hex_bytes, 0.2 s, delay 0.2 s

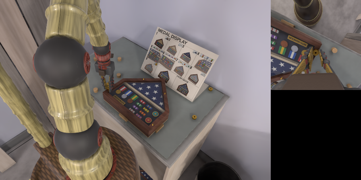R -159 804 754, 0 100 0, -96 0 27, 23. Base. Camera 909, 0 74 67, 100 0 0

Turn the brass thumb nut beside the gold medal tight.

8008008007FE7F5DBBDD0800800800
